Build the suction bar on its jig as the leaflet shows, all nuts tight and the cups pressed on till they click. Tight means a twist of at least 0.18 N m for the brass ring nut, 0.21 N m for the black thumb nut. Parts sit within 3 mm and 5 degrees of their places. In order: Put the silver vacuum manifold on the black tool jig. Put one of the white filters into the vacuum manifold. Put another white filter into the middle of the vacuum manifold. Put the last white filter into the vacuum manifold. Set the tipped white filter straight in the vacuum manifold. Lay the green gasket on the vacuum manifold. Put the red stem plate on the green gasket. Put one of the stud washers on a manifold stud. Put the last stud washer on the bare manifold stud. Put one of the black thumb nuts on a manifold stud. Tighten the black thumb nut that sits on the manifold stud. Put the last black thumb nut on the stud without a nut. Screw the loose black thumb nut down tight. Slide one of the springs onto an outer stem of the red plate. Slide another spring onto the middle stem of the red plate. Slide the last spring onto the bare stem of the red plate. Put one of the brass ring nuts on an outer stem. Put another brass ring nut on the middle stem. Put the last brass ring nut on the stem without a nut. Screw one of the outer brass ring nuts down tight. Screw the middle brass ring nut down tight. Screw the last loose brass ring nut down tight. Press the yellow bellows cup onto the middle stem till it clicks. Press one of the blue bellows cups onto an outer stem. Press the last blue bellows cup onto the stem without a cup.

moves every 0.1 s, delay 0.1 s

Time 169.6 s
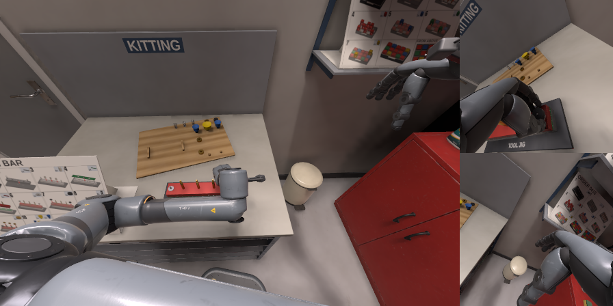C550 R590555336499600501517499598096t517487622i529606623m506607625r482607621e622526230 L494641332499600500530500404023t516474623i525434624m506435624r487460566e413601290 E510550

L499499500500555500500t504465485i499514495r500500497e454454501
L499499500500555500500t503468487i499514495m500514494r500500497
L499499500500555500500t502472489i499513496m500513495r500500497
L499499499500554499500t502475491i499511497m500511496r500500497e482449512
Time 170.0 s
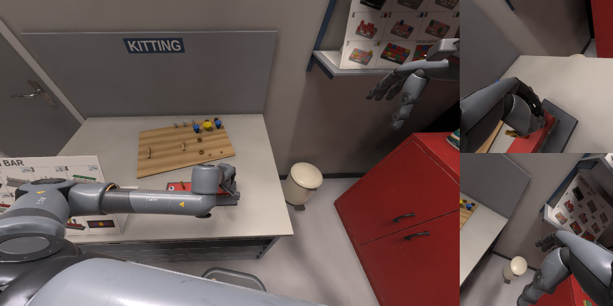C550 R590555336500600501517499598096t517487622i529606623m506607625r482607621e623526230 L494642332498600500453499412017t517470623i525436624m506436623r487460562e395584291 E510550

L499499499499552499500t501479493i499509498m500509497r500500497
L499499499499547499500t501483494i499507498m500507497
L499500499499540499500t501486496i500506499m500507498r500499498
L499500499500536500500t501488497i500505499m500506498
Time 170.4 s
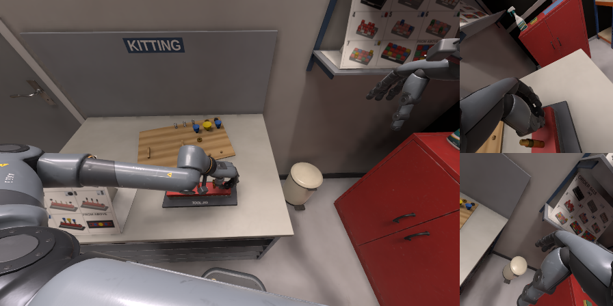C550 R590555336500600501517499598096t517487622i529606623m506607625r482607621e623526229 L494641332499600500405499469018t517470623i525435624m506435624r487460559e392562298 E510550

L499500499500536500500t501489497i500506498r500499499
L499500499499537500500r500499499
L499499499499538501500r500499499e518509514
L500499498499542500500t501487496m500508497r500499499
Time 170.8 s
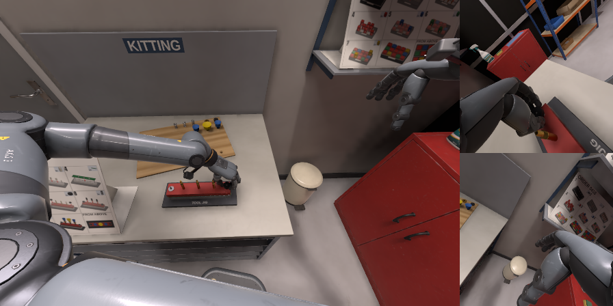C550 R590555336500600501517499598096t517487622i529606623m506607625r482607621e622526229 L493641332499600501403499523019t517470623i525435624m506435624r487458557e398553307 E510550

L499499498499549500500t501484495i499508498m500509497
L499499499499554500500t502483495e540511522
L499499499500555500500t502482495
L499499499500554501500m500509496
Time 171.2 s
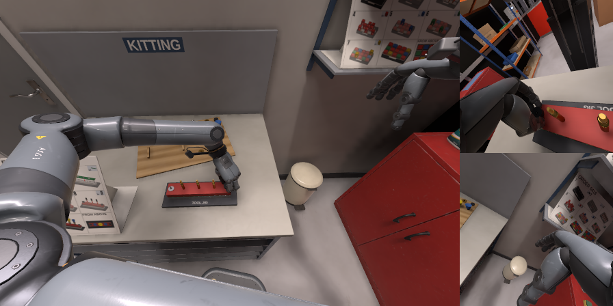C550 R590555336500600501517499598096t517487622i529606623m506607625r482607621e623526229 L493641332500600500441500581018t516471623i525436624m506435624r486457556e411559314 E510550

L499499499500554501500t502483495e542502515
L499500499500554501500t502483495i500506498m500507497
L499500500501555501500t502485496i500504499m500506498e536496509
L499500500501555500500t501493498i500502499m500503499
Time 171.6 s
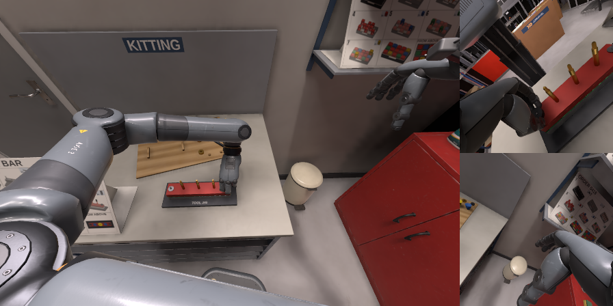C550 R590555336500600501517499598096t517487622i529606623m506607625r482607621e622526229 L493641332500600500519500598018t516472623i525437624m506436624r486457556e429561320 E510550

L499500499501554500500t499500500i500501500m500499500
L499500499501540501500t499501500i500499500
L499500500501518501500t499501500i500498500m500498500
L499500500t499501500i500497500m500497500
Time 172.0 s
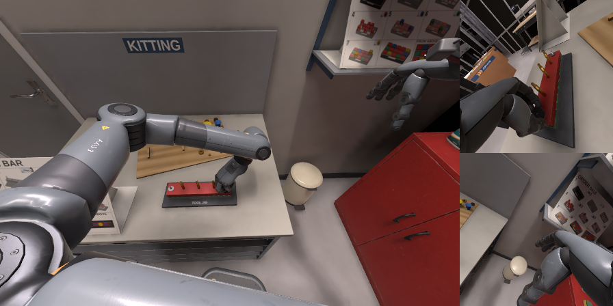C550 R590555336500600501517499598096t517487622i529606623m506607625r482607621e622526229 L493641333499600500580501560022t517474624i525436624m506435624r486457556e438560323 E510550

Lt499502500i500496500m500496500
Lt500503499
Lt500503499i500499500
Lt500502500
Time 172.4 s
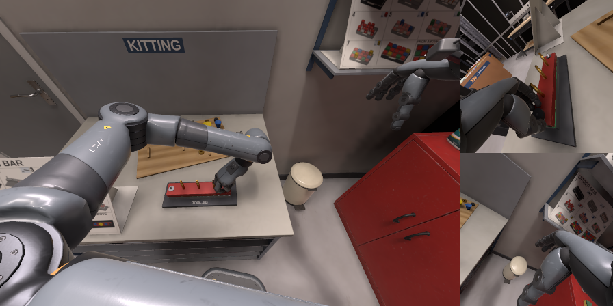C550 R590555336500600501517499598096t517487622i529606623m506607625r482607621e623526229 L493641333499600500582501557028t516476624i525432624m506432624r486457556e439560323 E510550

L500500500500498500500i500499500m500499500r500502504
L500500500500497500500t501500500i500498500m500498500r500501505
L499501500500483500500t501499500i500498501m500498501r500500506e497499500
L499500499500463500500r500501506
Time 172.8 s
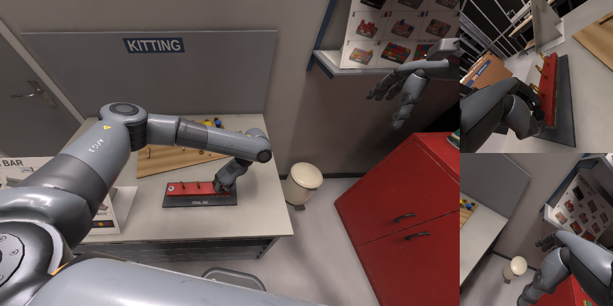C550 R590555336500600501517499598096t517487622i529606623m506607625r482607621e623526229 L493641333499600500581501559031t516478624i526431624m506430624r487459560e439560323 E510550

L499500499500451500500r500501505
L499500499500447500500
L499499500500446500500e466501492
L499499499500447499500i500499500r500500501
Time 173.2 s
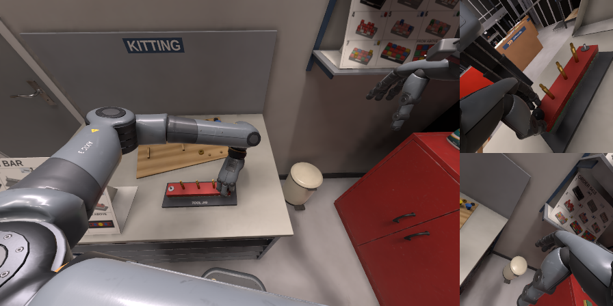C550 R590555336499600501517499598096t517487622i529606623m506607625r482607621e622526229 L493642332499600500528500596032t517478623i526430625m506429625r487460566e430562321 E510550

L500499499501447499500e459496487
L500500499500446500500
L500500499500446500500
L500500499500447499500e461488479
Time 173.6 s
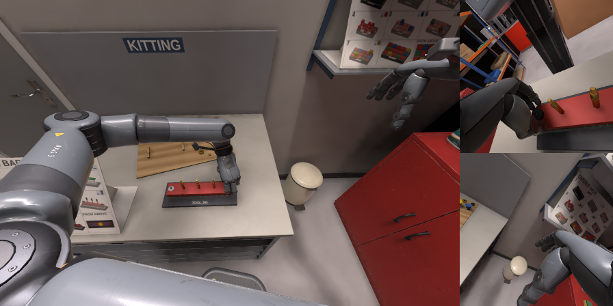C550 R590555336499600501517499598096t517487622i529606623m506607625r482607621e623526229 L493641332498600501450499587032t517478623i526429625m506429625r487460567e414560316 E510550

L500499499501451499500
L500500499501456499500
L501500500501460499500t500498500i500503500m500502500
L502500500500462499500t500495500i499506500m500506500e480504482
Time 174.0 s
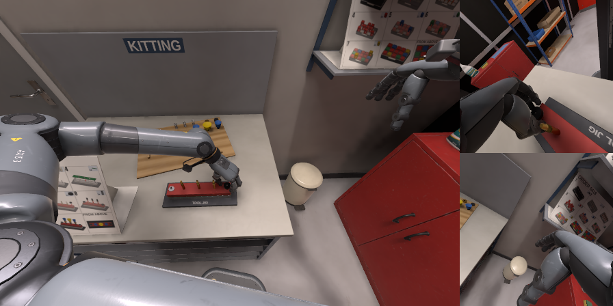C550 R590555336500600501517499598096t517487622i529606623m506607625r482607621e623526229 L493642332498600500403498523032t517477623i526429625m506429625r487460567e398554306 E510550

L501500498500463499500
L500499498501465499500t500496500i500505500m500505500
L501498499501479499500t500499500i500503499m500502499
L500499500501496499500t501489497i499507498m500506497r500500498
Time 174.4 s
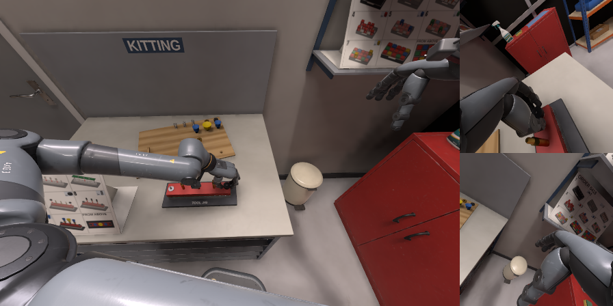C550 R590555336499600501517499598096t517487622i529606623m506607625r482607621e622526229 L493642332498600499403498476023t517473624i525434625m506433625r487460567e392560300 E510550

L500500500501514500500t502479493i499511496m500511495r500500497
L499500500501528500500t502478492i499512496m500512495e511478516
L499500500500535500500t502479493i499513496m500513495r500500497
L499499500500538500500r500500497
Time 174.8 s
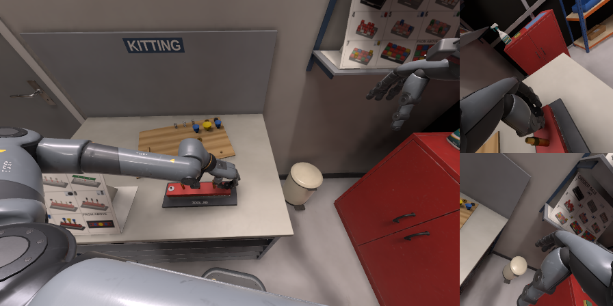C550 R590555336500600501517499598096t517487622i529606623m506607625r482607621e622526229 L493642332499600500400499491018t517470623i525436624m506434624r487459564e394557302 E510550

L499499500499540500500
L500499500499542500500t502482494i499511497m500511496r500500497e524506518
L500499500499548499500t501484495i499509497m500510496
L500499500499553500500t501485496i499508498m500509497r500499497
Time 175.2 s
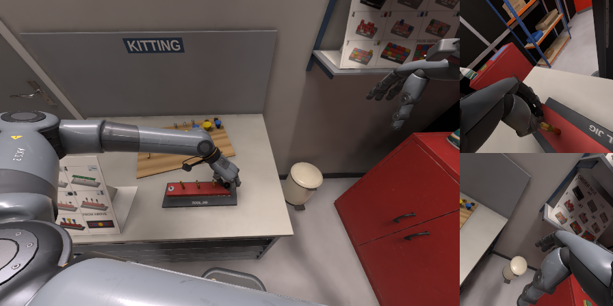C550 R590555336500600501517499598096t517487622i529606623m506607625r482607621e622526229 L493642332499600501412499548018t517470623i525437624m506435624r487459561e403555310 E510550

L500499500499554500500t501487496m500508497e541509520
L500499499500554500500t501488496i499507498r500499498
L500499499500555500500t500488497m500506498r500499498
L499499499500555501500t499488497i500506498e542501513
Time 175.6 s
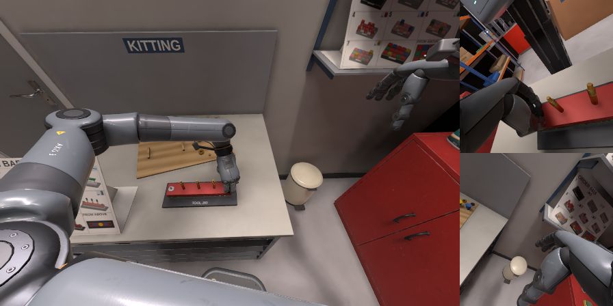C550 R590555336500600501517499598096t517487622i529606623m506607625r482607621e622526229 L493642332500600501472499596018t518471623i525436625m506436624r487458558e419560318 E510550

L499500499500555501500t498487496i500507498r500499499
L500500499500555501500t498491498i500504499m500504499e533497507
L500500499500555501500t499498500i500501500m500501500
L499500500500549501500t499501500i500499500m500498500r500501501
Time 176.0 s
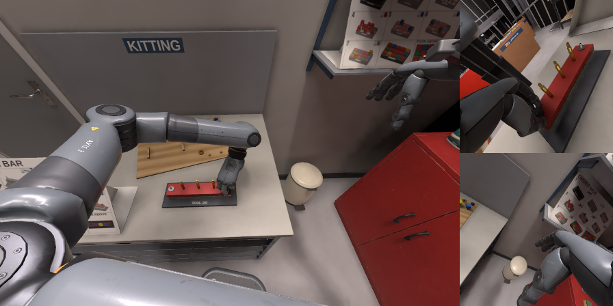C550 R590556336500600501517499598096t517487622i529606623m506607625r482607621e622526229 L493642333500600500550500587018t519472623i525437624m506437624r486457556e434560322 E510550

L500500499500528500500t499502500i500497500m500498500
Lt499502500i500497500m500497500
L500500499500501501500t499502500i500496500m500497500
Lt499503500i500496501m500496500
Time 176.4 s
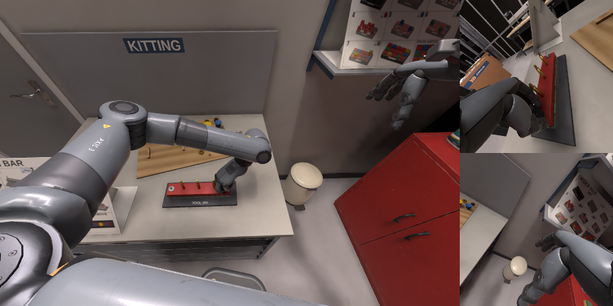C550 R590555336500600501517499598096t517487622i529606623m506607625r482607621e623526229 L493642333500600500583500556023t520475624i525435624m506434625r487458557e439559323 E510550

Lt499503499i500497500
Lt499503499
Lt499501500i500498500m500498500r500500502
Lt499499500r500501505
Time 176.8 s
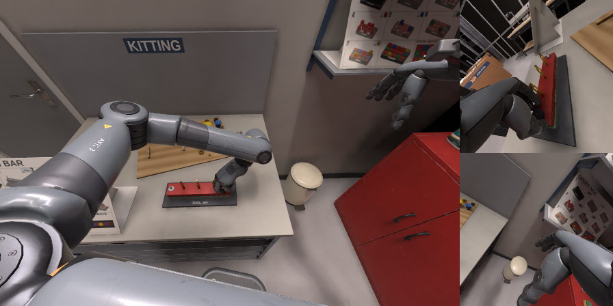C550 R590555336500600501517499598096t517487622i529606623m506607625r482607621e622526229 L493642333499600500582501557030t519478623i526431625m506430625r487458557e439559323 E510550

L500500499500492500500t498499501r500501505e498498500
L500500499500472500500r500501506
L499499500501454500500
L499499500500446500500r500500503e473504495
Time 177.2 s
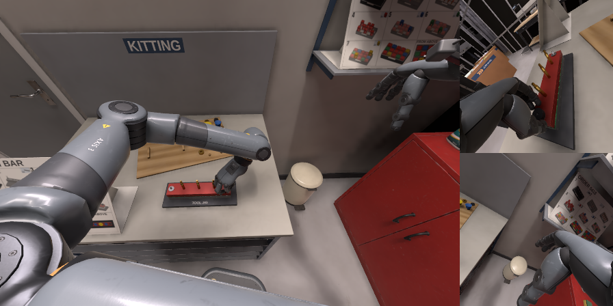C550 R590555336500600501517499598096t517487622i529606623m506607625r482607621e622526229 L493642333499600500570501571032t517478624i526429625m506429625r487459563e438559323 E510550

L499500499500445500500r500500502
L499500499500444500500e463500491
L499499499500444499500
L500499499500445499500e456494484
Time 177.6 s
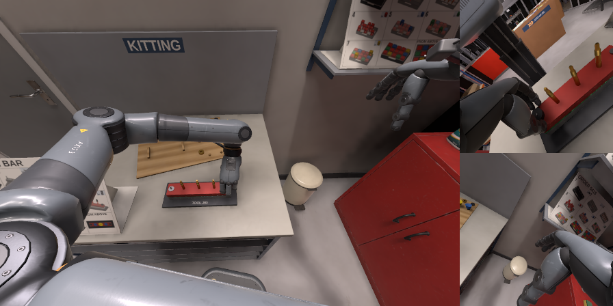C550 R590555336500600501517499598096t517487622i529606623m506607625r482607621e623526229 L493641332498600501485499599031t517477624i526429625m506429625r487460566e420560318 E510550

L500499498500452499500
L500499499500472499500
hold
hold
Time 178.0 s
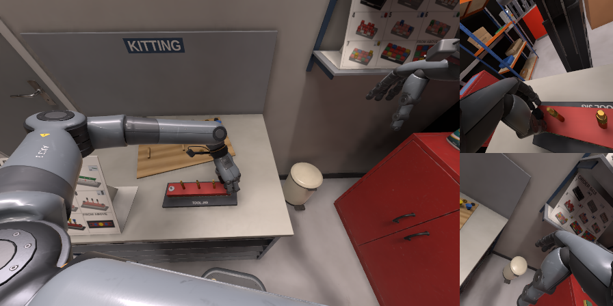C550 R590555336500600501517499598096t517487622i529606623m506607625r482607621e623526230 L493641332499600501436499577031t517477624i526429625m506429625r487460566e410558314 E510550

Lt500495500i500505500m500504500
Lt500494500i499506500m500510500
Lt500494500i499506500m500505500
Lt500500499i499506500m500505500
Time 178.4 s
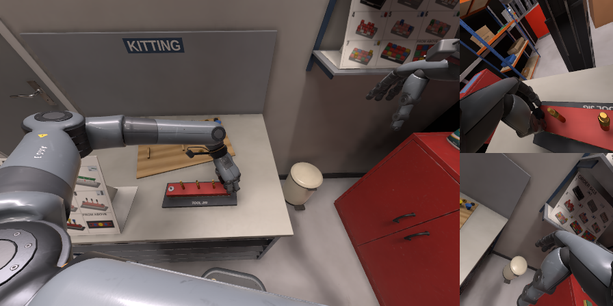C550 R590555336499600501517499598096t517487622i529606623m506607625r482607621e622526229 L493641332499600500436499576025t517475624i525433625m506433625r487460566e410558314 E510550

Lt501489497i500505498m500505498
Lt503473491i499512496m500513495r500500497
Lt505460483i499517493m500518491
Lt504463484i499516494r500500497
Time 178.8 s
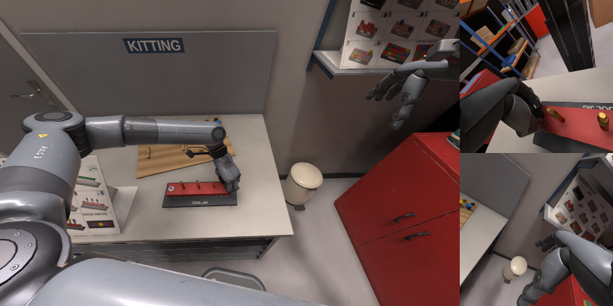C550 R590555336500600501517499598096t517487622i529606623m506607625r482607621e622526229 L493642332499600500436499577018t517472623i525438624m506436625r487460566e410558314 E510550

L500500500500507500500t503469488i499514495m500515493r500500497
L500500500500528500500t503468486i499515494m500517492r500500497
L500500500500546500500t503467485r500500497e536504516
L500500500500554501500t501469487i499514495r500500497
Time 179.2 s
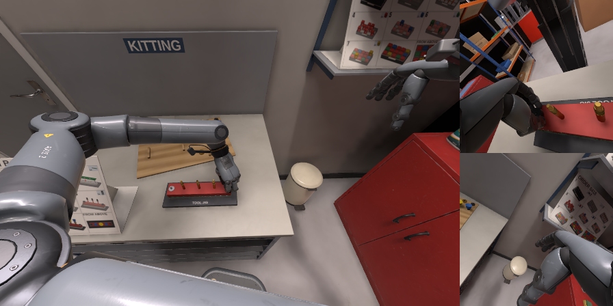C550 R590555336500600501517499598096t517487622i529606623m506607625r482607621e623526229 L493642332500600501450499587016t519470623i525438624m506436625r487460562e414560316 E510550

L500500500500556501500t499471488i499513495m500515493
L500500499500556500500t496472489m500514493r500499498e538499510
L499500499500550500500t494473489m500513494r500499498
L499500499500529501500
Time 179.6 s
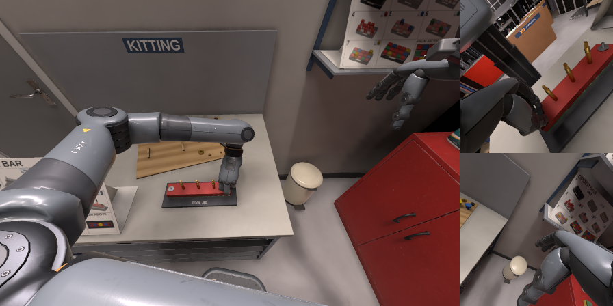C550 R590555336500600501517499598096t517487622i529606623m506607625r482607621e622526229 L493641332500600500528500596015t524470623i525438624m506438624r487459559e430560321 E510550

Lt492473489i499514495m500511495r500499499
R497499500 L496500500t492473489
Lr500499499
L496500500500508501500t492473489
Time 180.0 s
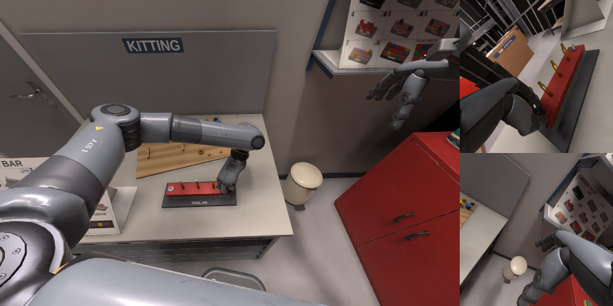C550 R590555336499600501517499598096t517487622i529606623m506607625r482607621e622526229 L494641332500600500551500586016t523470623i525436624m506439624r487458557e434560322 E510550

L496500500500529500500
L496500501500540500500e514493503
L499500499500527500500
R501500498 L501500497500511500500t493472489i499509497m500514494
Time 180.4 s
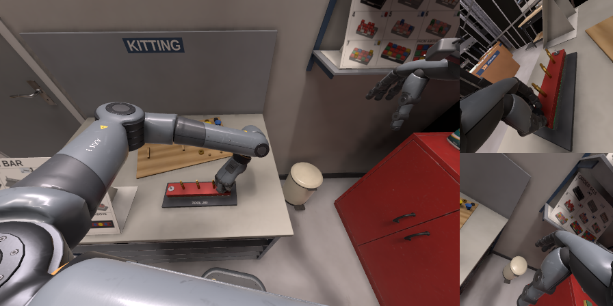C550 R590555336500600501517499598096t517487622i529606623m506607625r482607621e623526229 L493641333500600500576500565015t521470623i525440623m506437624r486457556e438559323 E510550

Lt493471488m500515493
R500499499
Lt496481494i500506498m500510496
Lt498496499i500502499m500503499
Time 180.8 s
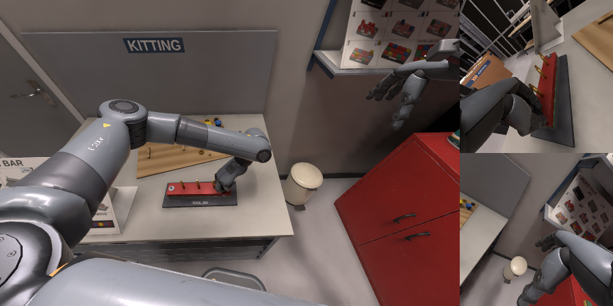C550 R590555336500600501517499598096t517487622i529606623m506607625r482607621e623526229 L493641333499600500581500558014t521469623i525441623m506436624r486457556e439558323 E510550

Lt500501500i500499500m500499500
Lt499501500i500499500
Lt498502500i500498500m500498500
Lt498502500i500498500m500498500
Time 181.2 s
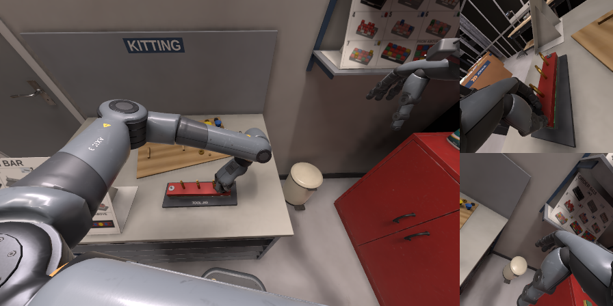C550 R590555336500600501517499598096t517487622i529606623m506607625r482607621e623526229 L493641333499600500582501558018t523471623i525439623m506435624r486457556e439558323 E510550

Lt497506500i501493501m500494500r500501503
Lt495506500i501491501r500502506
Lt494506500i501492501r500503507
Lt496502500i500496500m500499500r500501506
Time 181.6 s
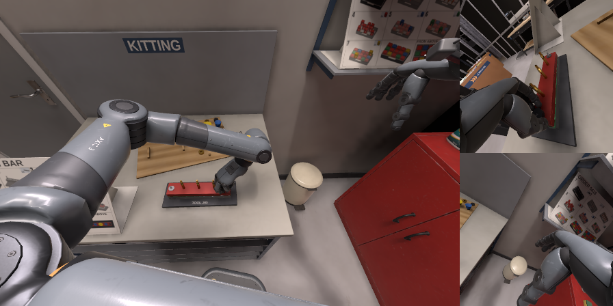C550 R590555336500600501517499598096t517487622i529606623m506607625r482607621e622526229 L493641332500600500582501557030t519477623i526431624m506429624r487459560e439558323 E510550

Lt499500500i500499500r500500504
Lr500499503
Lr500500502
Lt500499500
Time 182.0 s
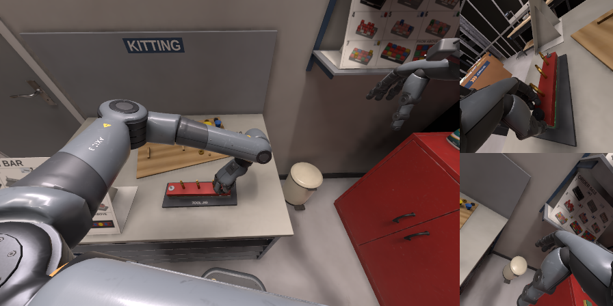C550 R590555336500600501517499598096t517487622i529606623m506607625r482607621e623526229 L493641332500600500582500557033t517478623i526429624m506429624r487460566e439558323 E510550

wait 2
L500500500500499500500
L500500499500492500500
L500500499500472500500
L499500499500453500500
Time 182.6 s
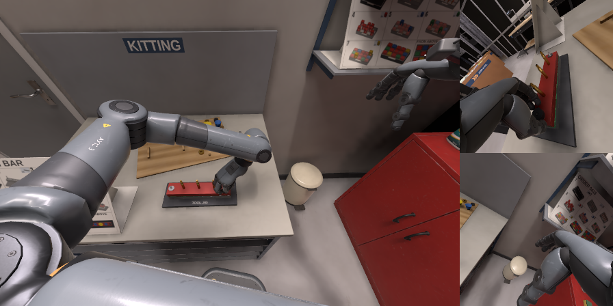C550 R590555336500600501517499598096t517487622i529606623m506607625r482607621e622526229 L493641332499600500579500561032t517477623i526429624m506429624r487460566e439559323 E510550

L499499500500446500500e473503495
L499499499500445500500
L499499499500445500500e464500491
L500499499500444500500
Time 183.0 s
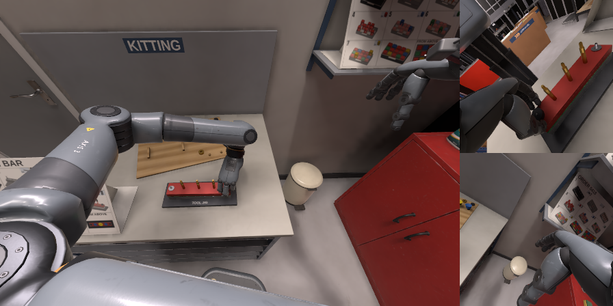C550 R590555336499600501517499598096t517487622i529606623m506607625r482607621e623526229 L493641332499600501516500599032t517477623i526429624m506429624r487460566e428561321 E510550

L501499499500444500500e457495484
L500500499500452499500
L499499499500472499500
L500499500
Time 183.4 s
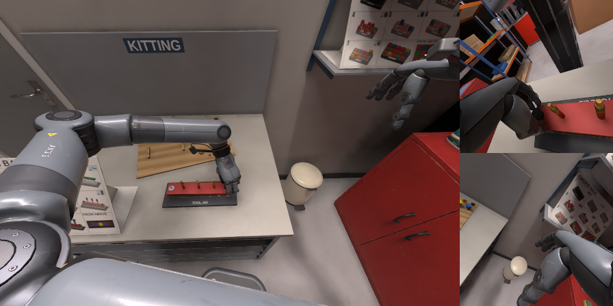C550 R590555336499600501517499598096t517487622i529606623m506607625r482607621e623526229 L493642332498600501441499581032t517477623i526429624m506429624r487460566e412559315 E510550

hold
Lt500497500i500503500m500504500
Lt500491500i499509500m500509500
Lt500498500i500501500m500501500
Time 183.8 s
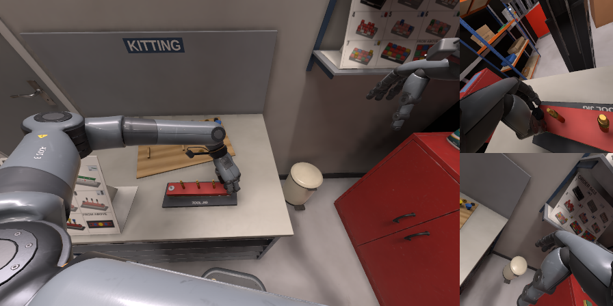C550 R590555336500600501517499598096t517487622i529606623m506607625r482607621e622526229 L493641332499600500435499576031t517477623i526429624m506430624r487460566e409559314 E510550

Lt501487497i500505499m500505498r500500499
Lt503474491i499510497m500511495r500500497
Lt505461482i499518493m500518491
L501499498500506500500t505464483i499516494r500500497
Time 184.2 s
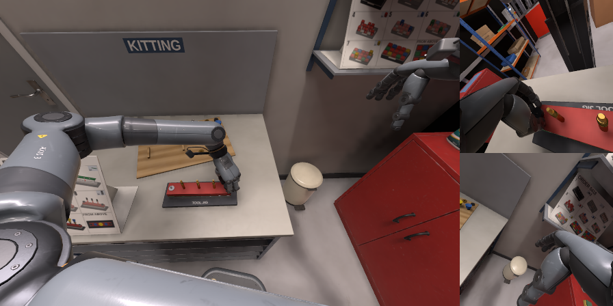C550 R590555336500600501517499598096t517487622i529606623m506607625r482607621e623526229 L493641332499600501435499576020t517471623i525435624m506434624r487460565e410559314 E510550

L501499499500527500500t505463483i499517494m500519492r500500497e522502511
L501499499500547500500r500500497
L500500498499555500500m500519492r500500497
L499500498499557500500t500464483i499517494r500500497e541501513
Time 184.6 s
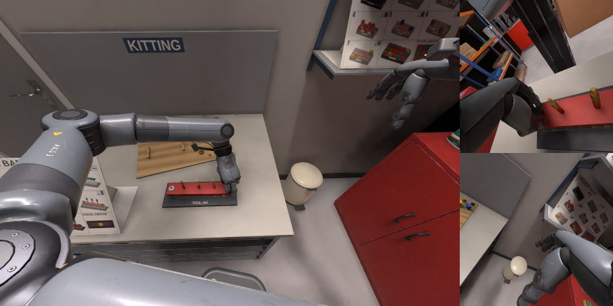C550 R590555336500600501517499598096t517487622i529606623m506607625r482607621e623526229 L493641332500600501466499594016t521469623i525436624m506436624r487460561e418560317 E510550

L500500499500557500500t497466483m500517492
L501500499500550501500t494468484r500499498
L501499499500529501500t491471486i499512496
Lt492475488i500507497r500499499
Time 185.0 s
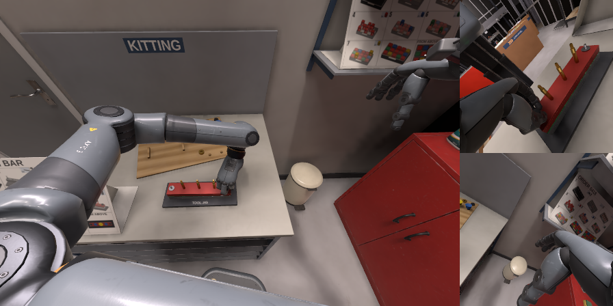C550 R590555336500600501517499598096t517487622i529606623m506607625r482607621e623526229 L492642333499600500543500590007t525463621i524443622m506437623r487460558e433561322 E510550

Lt492478490i500504499m500516493r500499499
Lt491480491i500501500m500514494r500499499
Lt495487495m500510496
R502500498 Lt499497499i500501499m500503499
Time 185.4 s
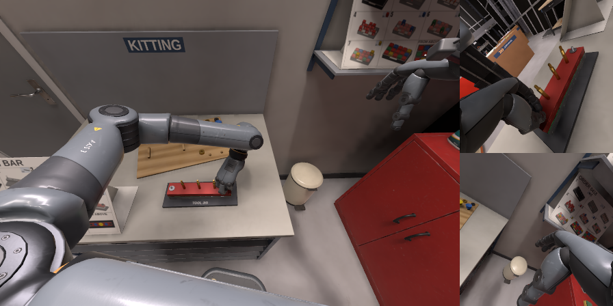C550 R590555336500600501517499598096t517487622i529606623m506607625r482607621e623526229 L492642333499600500550500586005t523463621i524445622m506436624r487458557e435561322 E510550

Lt500500499i500500499m500499500r500501501
Lt499501500i500499500
Lt499501500i500499500m500498500
Lt498502500i500498500m500498500
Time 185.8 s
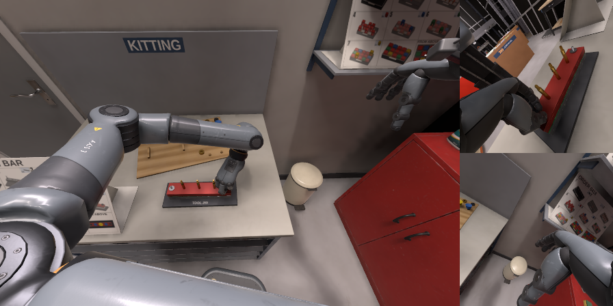C550 R590555336500600501517499598096t517487622i529606623m506607625r482607621e623526229 L492642333499600500551500586009t525465621i524443622m506435624r487459558e434561322 E510550

Lt496509501i501491501m500493500r500500502
Lt492512501i501487502m500494500r500501505
Lt491514502i501487503m500497501r500501506
L502500499500501500500t489511501i501494501r500500506
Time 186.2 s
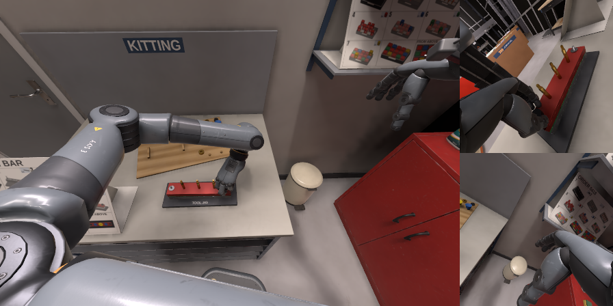C550 R590555336500600501517499598096t517487622i529606623m506607625r482607621e623526229 L493641332499600500551500586027t522474623i525433623m506429624r487460561e434561322 E510550

Lt495504501i500499501r500500504
R498500501 Lt499499500
Lt502497500
L499500500t502497500r500500501
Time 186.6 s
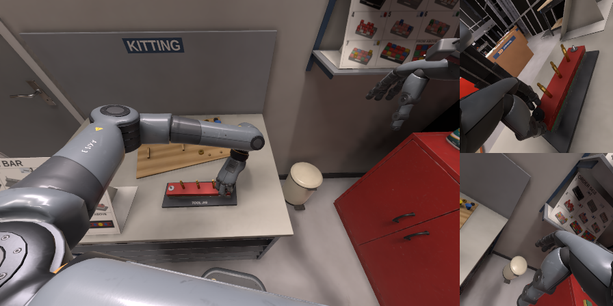C550 R590555336500600501517499598096t517487622i529606623m506607625r482607621e623526230 L493641332499600500551500586033t516479623i526429625m506429625r487460566e435561322 E510550

hold
Li500499500
L500500500500499500500
R501500499 L500500500500492500500
L500500500500472500500e484499497
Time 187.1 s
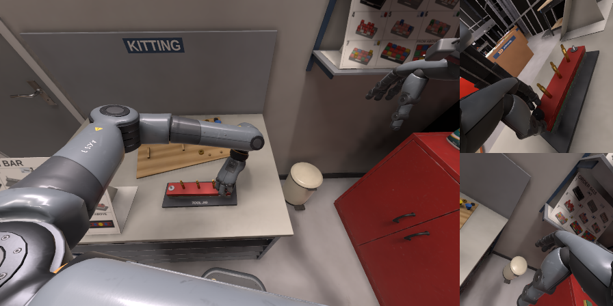C550 R590555336500600501517499598096t517487622i529606623m506607625r482607621e623526230 L493641332499600500551500586032t517478624i526429625m506429625r487460567e434561322 E510550

L500500499500454500500
R499499500 L499499499500446500500e464498491
L499499499500445500500
L500499499500445499500
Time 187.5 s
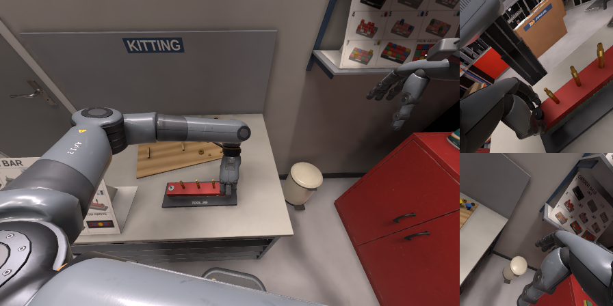C550 R590555336499600501517499598096t517487622i529606623m506607625r482607621e622526229 L493642332499600500494500600032t517478624i526429625m506429625r487460567e424560320 E510550

L501500498500445499500e455492480
L501499499500444500500
L501499499500451500500
L501499499500473499500
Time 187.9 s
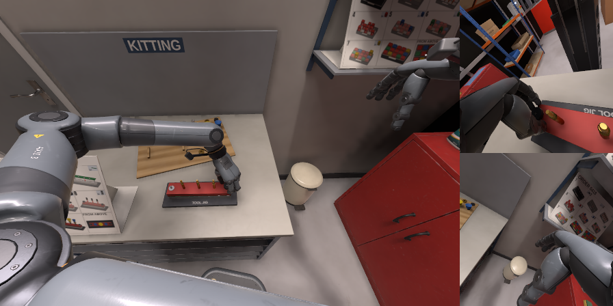C550 R590555336499600501517499598096t517487622i529606623m506607625r482607621e623526229 L493642332498600500422498563032t517478624i526429625m506429625r487460567e406557312 E510550

L500500499500491499500
hold
Lt500496500i500505500m500504500
Lt500491500i499506500m500506500
